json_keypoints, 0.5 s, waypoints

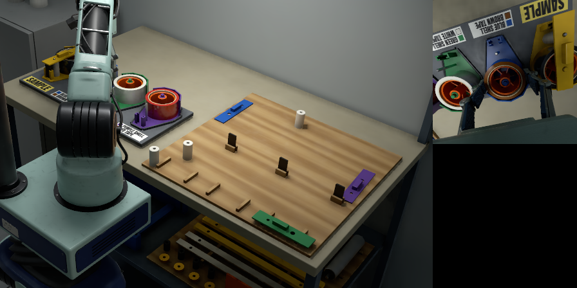R 500 474 63, -1 0 -100, 0 100 0, 93. Base. Camera -630 -768 954, 67 47 -57, 61 -79 7
{"arm": {"points": [500.9, 474.4, 182.8, 499.9, 417.9, 62.8, 499.6, 530.9, 62.9]}, "base": [0.0, 0.0, 0.000]}

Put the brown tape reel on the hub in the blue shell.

{"arm": {"points": [500.7, 474.4, 182.6, 499.8, 412.4, 62.6, 499.5, 536.6, 62.7]}, "base": [0.2, 0.1, 0.000]}
